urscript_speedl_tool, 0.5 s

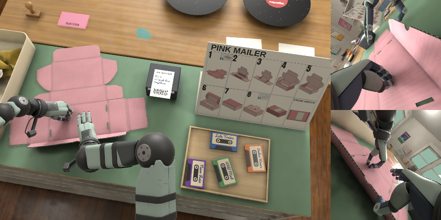R -269 1036 338, -8 97 25, -29 -26 92, 81, tips 14 13 91, 20 112 91, 4 114 97, -13 111 92. L -372 1085 416, 0 100 1, -93 0 -38, 3, tips 11 -32 104, 18 -47 105, 4 -47 105, -10 -48 102. Base. Camera 1100, 1 92 38, 100 -1 0

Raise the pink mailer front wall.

speedl(in_tool([-0.007, 0.035, 0.016, 0.00, 0.00, 0.00]), a=5) # right
rq_move(0) # right
set_thumb([0.000, 0.000, 0.000]) # right
set_index([0.000, 0.000, 0.000]) # right
set_middle([0.000, 0.000, 0.000]) # right
set_ring([0.000, 0.000, 0.000]) # right
speedl(in_tool([0.000, 0.000, 0.000, 0.00, 0.00, 0.00]), a=5) # left
rq_move(223) # left
set_thumb([0.002, 0.000, 0.001]) # left
set_index([0.000, 0.000, 0.000]) # left
set_middle([0.000, 0.000, 0.000]) # left
set_ring([0.000, 0.000, 0.000]) # left
set_base([0.000, 0.000, 0.000])
